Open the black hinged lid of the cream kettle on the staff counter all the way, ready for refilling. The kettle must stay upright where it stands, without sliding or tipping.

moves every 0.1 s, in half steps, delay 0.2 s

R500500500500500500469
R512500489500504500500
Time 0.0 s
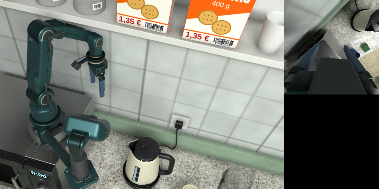C546 R470697445500600500551500414080

R528502474501508497500
R555504449501514497500
R578506429501522494500
R595510412500528493500
R604514407499532491500
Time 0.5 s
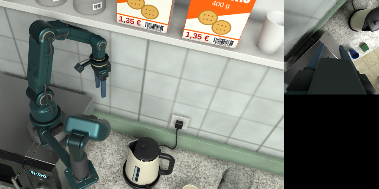C546 R476697441501600500547500411049

R607520405499534491500
R607526405499536488500
R605536406499538488500
R605546409499542488500
R599556415499544488500
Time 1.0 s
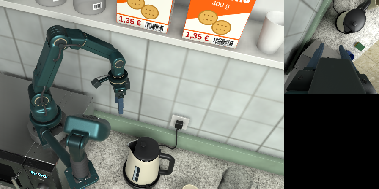C546 R496701423506600501525499403049

R592566425500548486500
R579578435500548486500
R567588448500548486500
R552584463501544487500
R536572478499536488500
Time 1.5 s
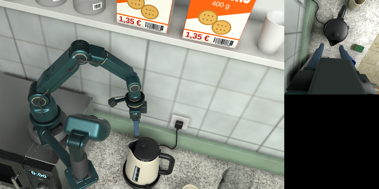C546 R515713407513599498494499400049

R521550488500524493500
R511528495
hold
hold
hold
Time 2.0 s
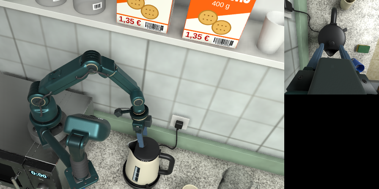C546 R521725403518598495475500403049

hold
R502518499
R503534498499500498493
R506546498
R506544498500500500489
R506534498
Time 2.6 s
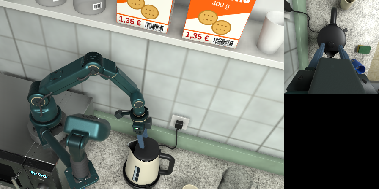C546 R521728403518598495474500403042

R504522499
R502512499
hold
R500502500
R500500500500500500489
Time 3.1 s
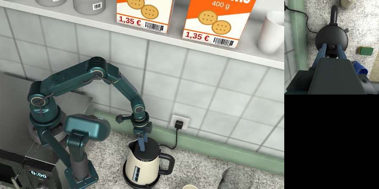C546 R522734403518598495474500403033

hold
hold
R500500500500500500497
hold
hold
hold
R500500500500500500496
R500500500500500500508
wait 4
R503492501
R506484498
R512472497
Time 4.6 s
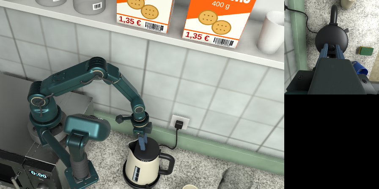C546 R522734403518598495474500403024

R520462494499500498500
R531456492
R539454491499500496500
R549456487
R555462485
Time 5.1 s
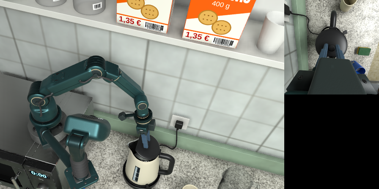C546 R525728402518598495474500403024

R558472486499500496500
R558480486
R553490486499500496500
R549496487
R538500489
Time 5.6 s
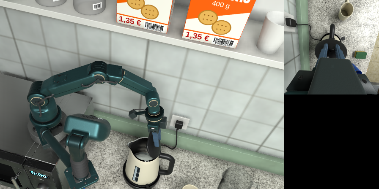C546 R536721399520598495474500403024

R529502493499498498500
hold
R509502499
hold
R502502499
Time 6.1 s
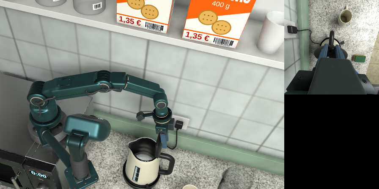C546 R542720398521597494475500403024

hold
hold
R500502500500500500516
hold
hold
hold
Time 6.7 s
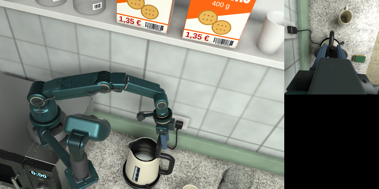C546 R542720398522597494475500403039

R502492499500500500520
R504478499
R500458500500500500521
R489438502
R476420507
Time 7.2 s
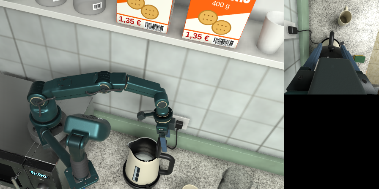C546 R543719397522597494475500403074

R460412512
R443410516
R430414518
R427426520
R435444517
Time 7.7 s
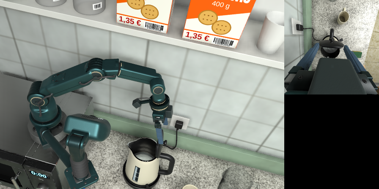C546 R536703399522597494475500403080

R451464513
R471480507
hold
hold
hold
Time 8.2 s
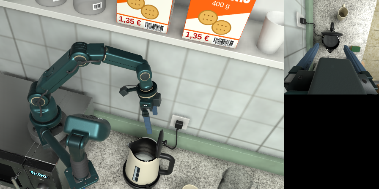C546 R526693402522597494475500403080

hold
hold
hold
hold
hold
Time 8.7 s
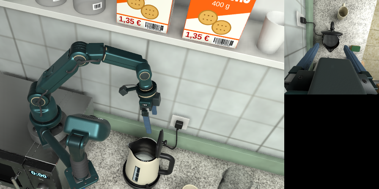C546 R526693402522597494475500403080

hold
hold
hold
hold
hold
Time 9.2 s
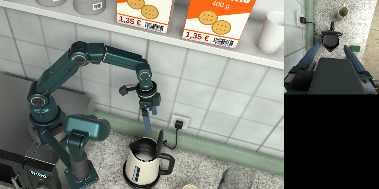C546 R526693402522597494475500403080

done
